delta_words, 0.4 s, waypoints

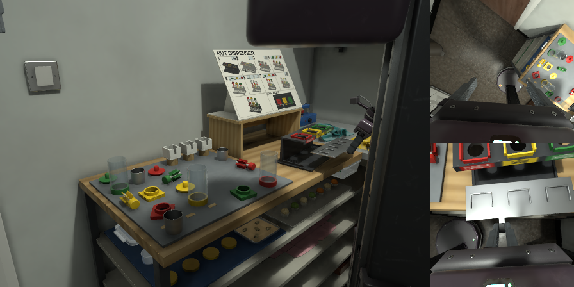R 475 325 966, -33 90 28, 67 1 74, 14. L -365 -47 437, 0 100 0, 34 0 94, 110. Base. Camera 411, 0 30 96, 100 1 0

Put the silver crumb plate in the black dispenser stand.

R left 37 down 42 away 37 tipaway 0 close 7 L left 1 away 1 tipaway 0 B500500500
